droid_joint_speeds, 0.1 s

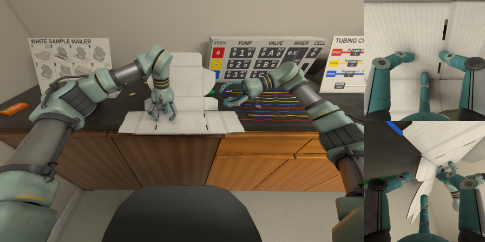R joints 74 46 -53 72 -86 95 54, 594 -203 68, 11 86 -51, -55 47 68, 58, tips 0 -37 147, 32 19 146, -32 18 147. L joints 93 20 -78 86 -136 131 139, 529 77 15, 0 1 -100, -50 87 1, 52, tips 0 40 145, 27 -15 144, -27 -15 144. Torso joints 293. Base. Head 0 43. Camera 105 -1 379, 73 0 -68, 0 -100 0

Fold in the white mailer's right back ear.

[-0.02, 0.00, 0.02, -0.02, 0.03, -0.01, -0.02, 0.59, 0.000, 0.000, 0.000, 0.000, 0.000, 0.000, 0.000, 0.000, 0.000, 0.00, 0.00, 0.00, 0.00, 0.00, 0.00, 0.00, 0.55, 0.000, 0.000, 0.000, 0.000, 0.000, 0.000, 0.000, 0.000, 0.000, 0.000, 0.000, 0.000, 0.00, 0.00, 0.00]
